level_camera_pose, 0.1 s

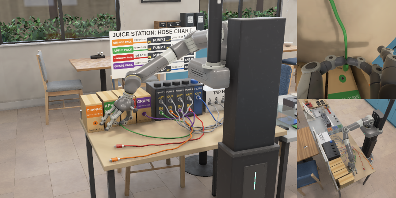R -187 667 1728, -34 94 3, -73 -24 -64, 1, tips 0 -14 158, 30 94 176, 0 10 160, -30 94 176. Base. Camera 1508, -1 29 96, 100 2 0
R453667682466594503427476436001t500500500i500500500m500500500r500500500 B500500500

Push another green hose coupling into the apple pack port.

R453667678468595499432476430000t500509495m500487492
